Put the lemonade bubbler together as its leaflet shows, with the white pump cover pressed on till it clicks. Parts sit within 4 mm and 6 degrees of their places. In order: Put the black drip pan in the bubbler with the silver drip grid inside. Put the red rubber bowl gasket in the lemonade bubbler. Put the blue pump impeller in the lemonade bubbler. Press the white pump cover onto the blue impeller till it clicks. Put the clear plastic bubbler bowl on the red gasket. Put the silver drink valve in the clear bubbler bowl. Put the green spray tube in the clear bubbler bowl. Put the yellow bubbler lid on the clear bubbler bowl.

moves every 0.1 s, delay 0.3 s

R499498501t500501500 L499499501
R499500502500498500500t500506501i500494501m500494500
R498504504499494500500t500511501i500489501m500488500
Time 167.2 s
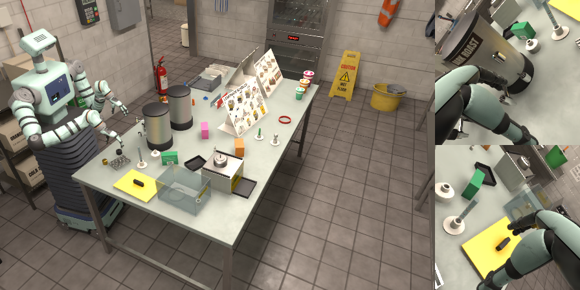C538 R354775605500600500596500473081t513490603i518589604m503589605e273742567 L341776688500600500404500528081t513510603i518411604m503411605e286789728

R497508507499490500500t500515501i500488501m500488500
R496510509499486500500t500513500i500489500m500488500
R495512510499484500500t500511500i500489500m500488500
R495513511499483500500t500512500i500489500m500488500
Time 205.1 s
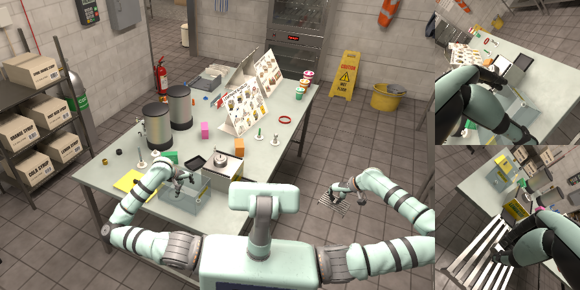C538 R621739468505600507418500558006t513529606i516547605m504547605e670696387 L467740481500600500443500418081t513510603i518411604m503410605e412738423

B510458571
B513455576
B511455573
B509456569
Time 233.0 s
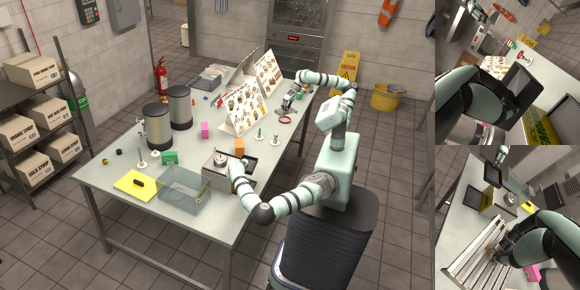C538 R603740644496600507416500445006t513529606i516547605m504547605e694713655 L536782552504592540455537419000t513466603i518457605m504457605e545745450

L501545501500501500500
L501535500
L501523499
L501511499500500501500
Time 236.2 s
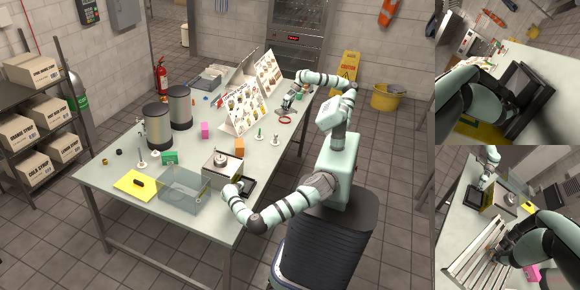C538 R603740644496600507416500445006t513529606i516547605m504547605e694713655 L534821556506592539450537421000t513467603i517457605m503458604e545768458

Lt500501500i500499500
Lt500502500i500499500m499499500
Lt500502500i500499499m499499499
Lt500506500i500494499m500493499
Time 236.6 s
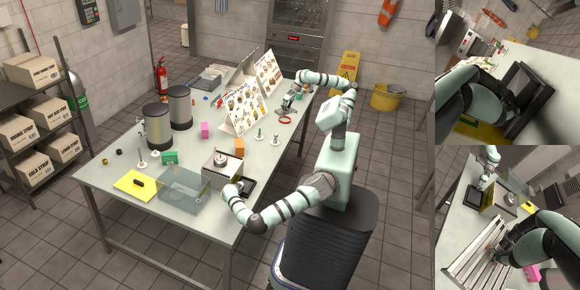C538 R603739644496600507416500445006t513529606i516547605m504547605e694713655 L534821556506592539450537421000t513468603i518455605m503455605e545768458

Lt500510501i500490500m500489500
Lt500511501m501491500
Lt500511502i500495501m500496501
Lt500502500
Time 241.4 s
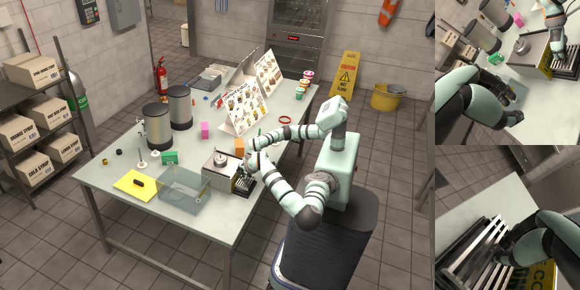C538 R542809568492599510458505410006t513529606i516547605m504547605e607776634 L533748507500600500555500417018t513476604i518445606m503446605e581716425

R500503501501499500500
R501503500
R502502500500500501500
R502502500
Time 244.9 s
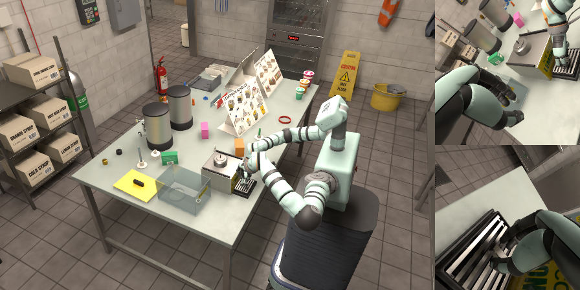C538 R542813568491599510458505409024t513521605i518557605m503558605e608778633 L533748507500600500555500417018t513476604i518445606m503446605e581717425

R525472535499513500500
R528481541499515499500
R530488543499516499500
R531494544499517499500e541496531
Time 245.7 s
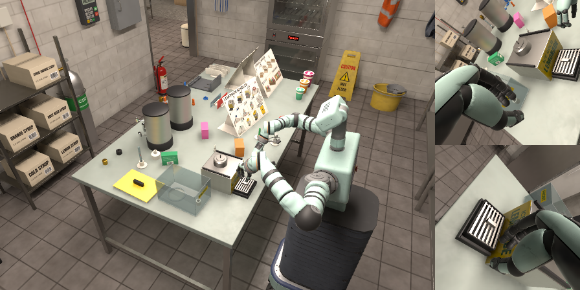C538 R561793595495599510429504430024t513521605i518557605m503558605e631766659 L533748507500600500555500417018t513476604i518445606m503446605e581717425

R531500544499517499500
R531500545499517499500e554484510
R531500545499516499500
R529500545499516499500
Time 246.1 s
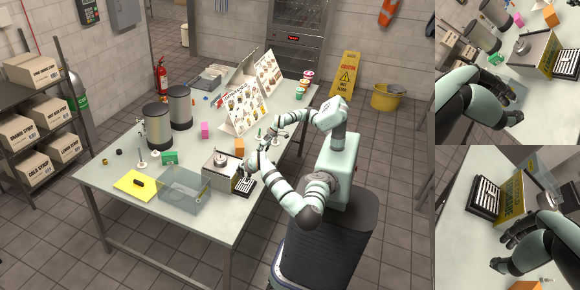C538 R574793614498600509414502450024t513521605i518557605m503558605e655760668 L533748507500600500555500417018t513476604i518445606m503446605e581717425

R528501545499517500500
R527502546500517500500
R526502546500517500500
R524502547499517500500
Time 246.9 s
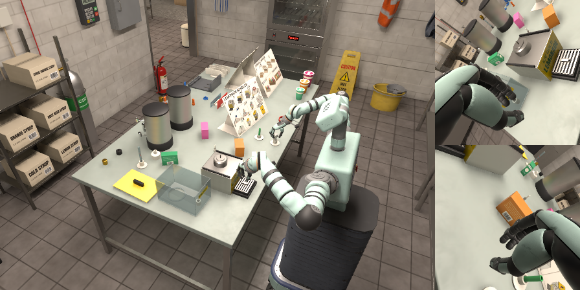C538 R598795655501600505400501499024t513521605i518557605m503558605e691725661 L533748507500600500555500417018t513476604i518445606m503446605e581717425

R518505549500517501500
R518506550499517501500
R517506550500517501500
R516507549500517500500
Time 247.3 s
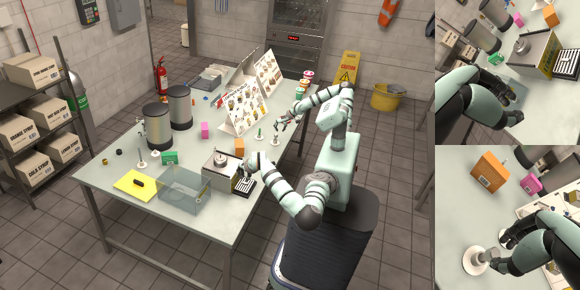C538 R607797677502600504403500525024t513521605i518557605m503558605e690714657 L533748507500600500555500417018t513476604i518445606m503446605e581717425

R516507549500516500500
R516507549500516501500
R516507549500517501500
R516507549500517501500
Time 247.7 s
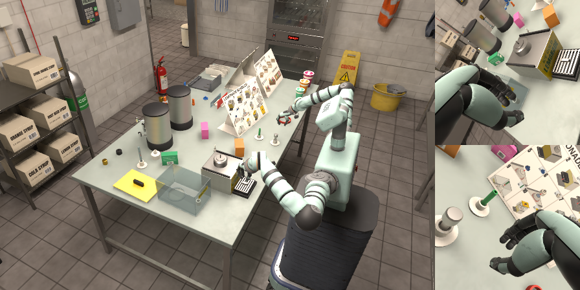C538 R614801699501600502413500549024t513521605i518557605m503558605e691720660 L533748507500600500555500417018t513476604i518445606m503446605e581717425

R515507549501517501500
R515507549501517501500
R515509548501516501500
R513514544501515500500
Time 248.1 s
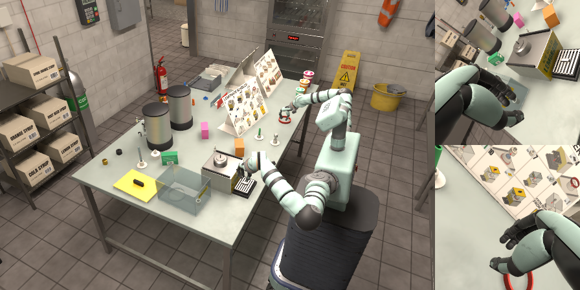C538 R622804721500600501428499569024t513521605i518557605m503558605e692734663 L533748507500600500555500417018t513476604i518445606m503446605e581717425

R511519538500514500500
R507521524501509500500
R503519510501504500500
R500510502501502500500
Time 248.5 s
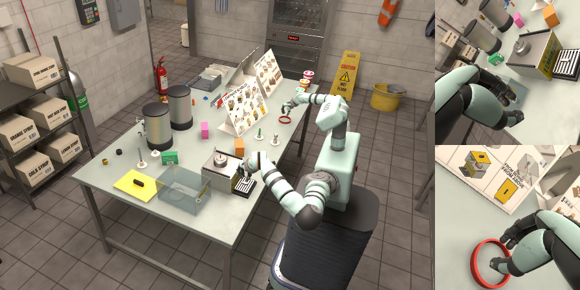C538 R628809742499600501446499584024t513521605i518557605m503558605e685751667 L533748507500600500555500417018t513476604i518445606m503446605e581717425

hold
hold
R500499498
Ri500501500
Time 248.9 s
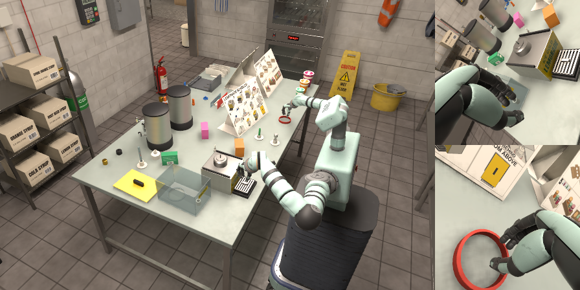C538 R630816748499600501452498588024t513521605i518557605m503558605e682756667 L533748508500600500555500417018t513476604i518445606m503446605e581717425

Rt500494501i500509501m500503500
Rt500477500i500526498m500518500
Rt500460494i500542491m500536495
Rt500456486i500540487m500542490
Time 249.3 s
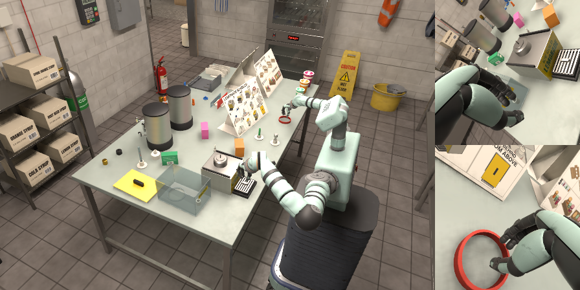C538 R630816747499600502452498588025t513521605i518558605m503558605e682756667 L533748507500600500555500417018t513476604i518445606m503446605e581717425

Rt499469486i500527488m500534487
Rt499483487i500515490
Rt500493493m500511493
hold
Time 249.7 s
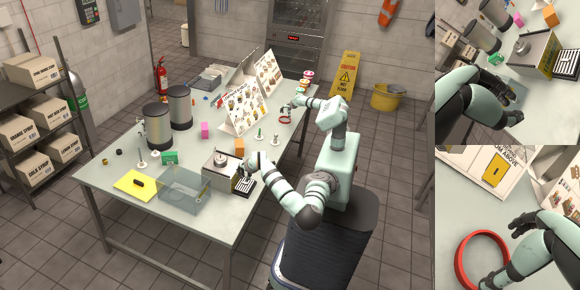C538 R630816747499600502452498588081t513480599i518600597m503595600e682756667 L533748507500600500555500417018t513476604i518445606m503446605e581717425

R501499499t501502502i500496503m500497503
R501504499t500505504
R500510499i500495504
R500513498t500503503i500495504m500495503
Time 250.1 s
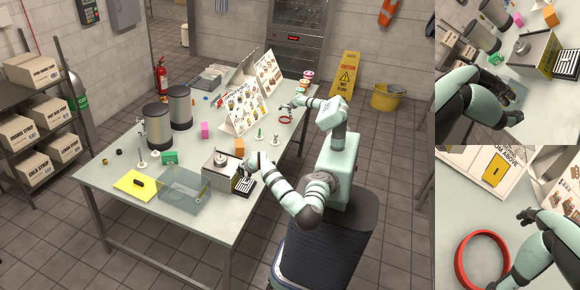C538 R630816747499600502452498588081t512469589i518610590m503610591e682756667 L533748507500600500555500417018t513476604i518445606m503446605e581717425

R500514498t500502502
R501513499
R500511498t500502501
R500505498t500501500i500497501
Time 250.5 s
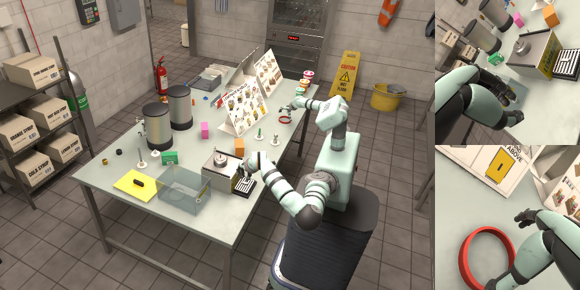C538 R629822747499600502452498588081t513474594i518604595m503604596e680759667 L533748507500600500555500417018t513476604i518445606m503446605e581717425

Rt500510505i499491504m500495502
R501498499t500502501i499500500m500501500
Rt500508504i500495502m500497501
Rt502503503i501492505m500493507
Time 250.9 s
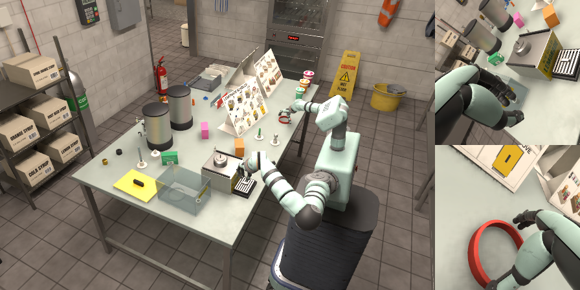C538 R629826747499600502452498588081t513476595i518601597m503602597e679762667 L533748508500600500555500417018t513476604i518445606m503446605e581717425

Rt504501503i501493505m500493507
Rt503504504i500492505m500494506
Rt498504503i500498502m500497502
Ri500501500
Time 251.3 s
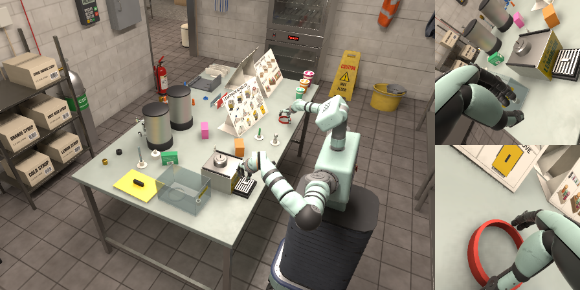C538 R629826747499600502452498588081t514483600i518592602m503596603e679762667 L533748507500600500555500417018t513476604i518445606m503446605e581717425

Rt495506502
Rt496508503i500503499
Rt497510503i501505498
Rt499511503i501506497
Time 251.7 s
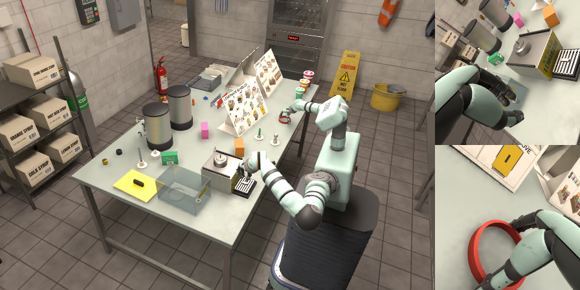C538 R629826747499600502452498588081t513485602i518593603m503593605e679762667 L533748507500600500555500417018t513476604i518445606m503446605e581717425

Rt499510503
Rt499506502i500501500m501498500
hold
hold
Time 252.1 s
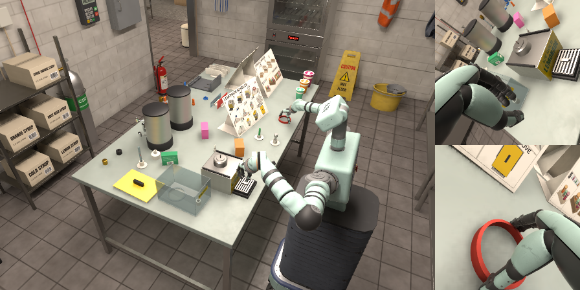C538 R629826747499600502452498588081t510491603i519598600m503594605e679762667 L533748507500600500555500417018t513476604i518445606m503446605e581717425

hold
Rt498493497i499495502m500495501
R500492498t498490495m500493501
R499481497t498491496m500491502
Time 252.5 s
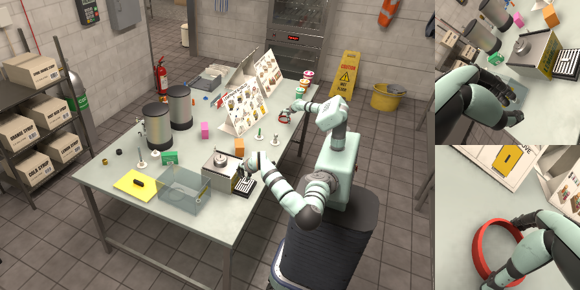C538 R629826747499600502452498588081t510492604i519598600m504595604e679762667 L533748507500600500555500417018t513476604i518445606m503446605e581717425

R494471491500499500500t500498500m500495501
R485467478500497500500i500502499m500501500
R478470466500496500500m500505499
R506506506500501500500t500502501
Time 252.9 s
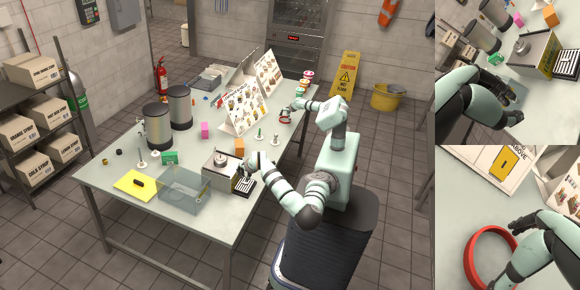C538 R628819745499600502451498587081t508483600i518590604m504587606e682756667 L533748508500600500555500417018t513476604i518445606m503446605e581717425

hold
hold
hold
hold
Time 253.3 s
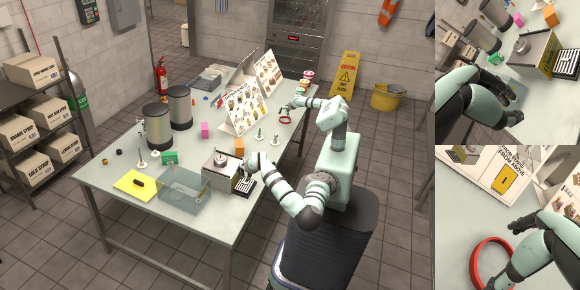C538 R627817744499600502451498587081t508485601i518590604m504592605e683755667 L533748507500600500555500417018t513476604i518445606m503446605e581717425

R504498501500502500500t505501500m500502498
R508501504500504500500t504494497i500509495m500507495
R508505504500503500500t502491495i500514492m500510493
R505507503500502500500t503491495i500514492
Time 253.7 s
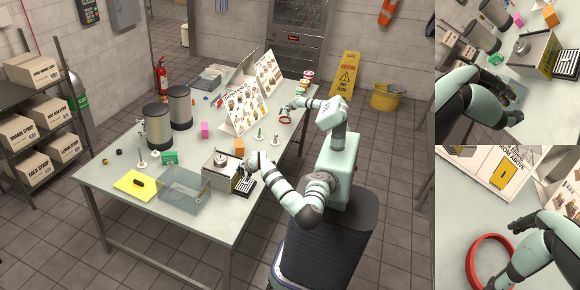C538 R628818745499600502453498588081t510486602i518590604m504593604e683755667 L533748507500600500555500417018t513476604i518445606m503446605e581717425

R503509501t501495497i500510494
R502510499
R501510499i500504497
R500508499t500500499i500503497
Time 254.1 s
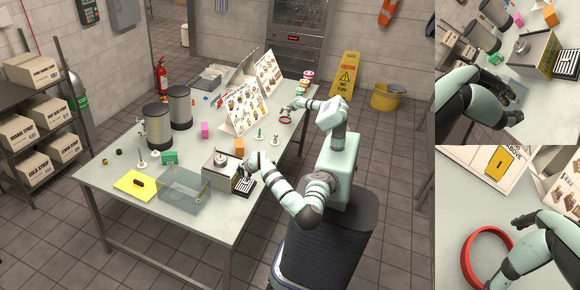C538 R630822746499600501455498589081t513477597i518601599m504602598e682758667 L533748508500600500555500417018t513476604i518445606m503446605e581717425

R500504499t500500499i500503497
hold
hold
R501498499
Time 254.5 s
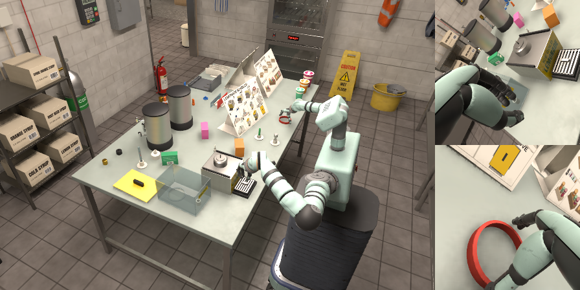C538 R630826746499600501455498589081t513477596i517601598m504602598e681761667 L533748507500600500555500417018t513476604i518445606m503446605e581717425

hold
hold
R500498498
hold
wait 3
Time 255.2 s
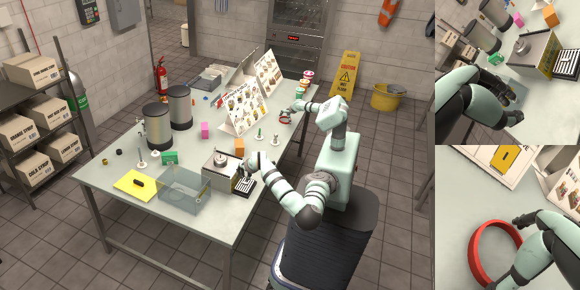C538 R630826746499600502455498589081t513477596i517601598m504602598e681761667 L533748507500600500555500417018t513476604i518445606m503446605e581717425

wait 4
Rt501499500i501492504m500491506
Rt501506504
Rt500511506m500490506
Ri500499501
hold
Rt499508503i500503498
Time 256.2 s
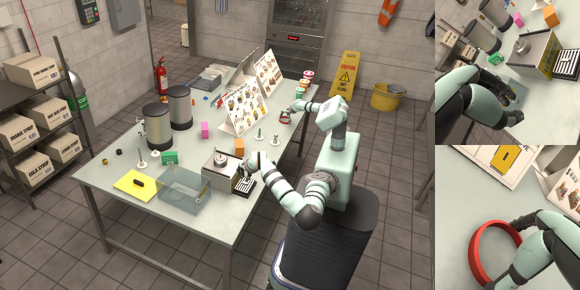C538 R630826746499600502455498589081t513483600i518591603m504593604e681761667 L533748507500600500555500417018t513476604i518445606m503446605e581717425

Rt500513504
R500498499t500515503
Rt501516503i500499501m500499501
R501498499t501514502i500492504m500496502
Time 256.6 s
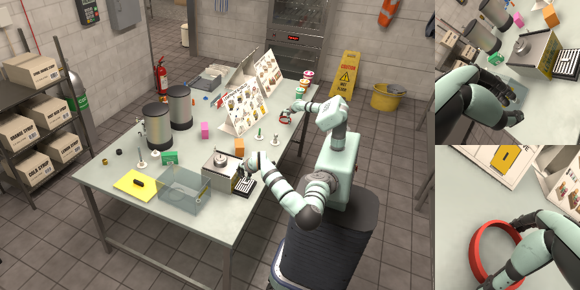C538 R630826746499600502455498589081t512490603i518594602m504592604e681761667 L533748507500600500555500417018t513476604i518445606m503446605e581717425

Rt502511502i500492504m500492503
Rt502508502i500489505m500488503
Rt501505501i499488505m500485502
R501495499t500503500
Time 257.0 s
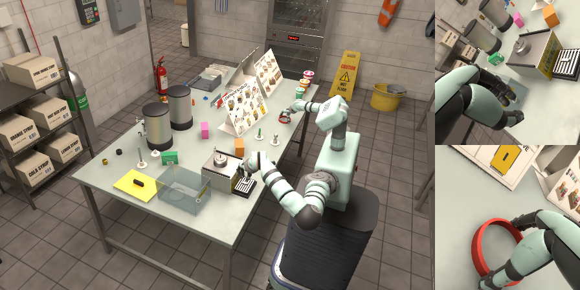C538 R630826746499600502455498589081t513494604i519596601m503594605e681760667 L533748507500600500555500417018t513476604i518445606m503446605e581717425

R501491498
R500489498
R500489499
hold
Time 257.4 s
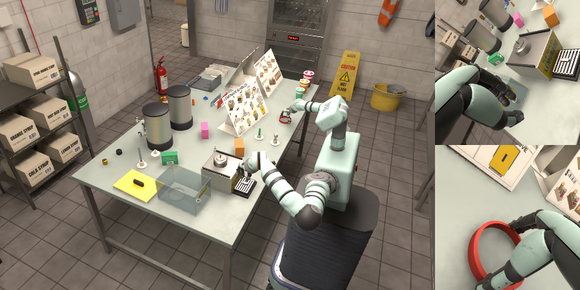C538 R630824746499600502455498589081t515489603i518590604m503588606e682759667 L533748508500600500555500417018t513476604i518445606m503446605e581717425

hold
hold
R498487496
R495475491t497499500m501505498
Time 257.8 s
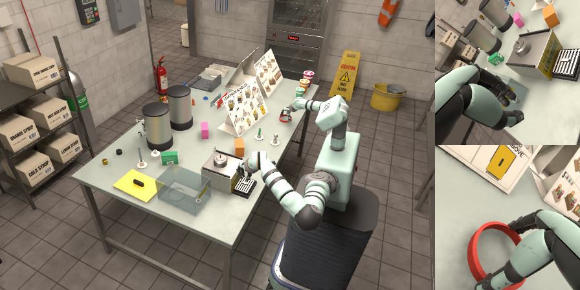C538 R630822746499600502455498589081t515489603i518590604m503588606e682758667 L533748507500600500555500417018t513476604i518445606m503446605e581717425

R487471480500498500500t496502500m502507496
R478472469500496501500t496506501m503509495
R473477462500496501500t498507501m501503498
R471482459499496501500t501506501m499498501
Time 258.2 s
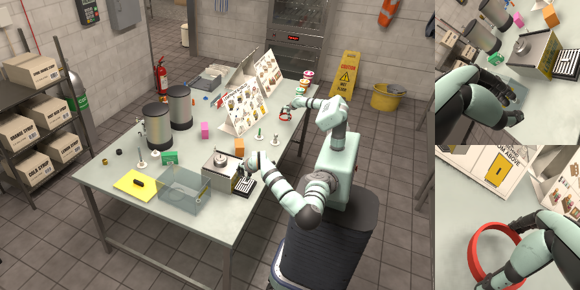C538 R626814742499600502454498589081t513485602i518588605m503591605e685751667 L533748508500600500555500417018t513476604i518445606m503446605e581717425

R470485458499495501500t505505502m499496503
R469486458499495501500
R469486458499495501500
R469486458499495501500
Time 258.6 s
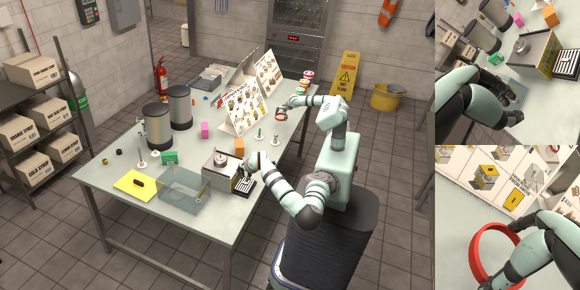C538 R613806725498600502448497586081t513488602i518589604m504593604e687742666 L533748507500600500555500417018t513476604i518445606m503446605e581717425

R469486458499495501500
R470486458499495501500
R470486458500495501500
R470486458500495501500
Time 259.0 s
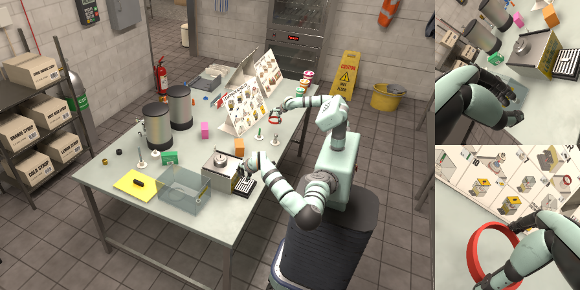C538 R599801706497600501442497582081t516487602i518588604m504592605e685743667 L533748507500600500555500417018t513476604i518445606m503446605e581717425

R470486459499495501500
R469487459499495501500
R470487458499495501500
R470486458499495500500
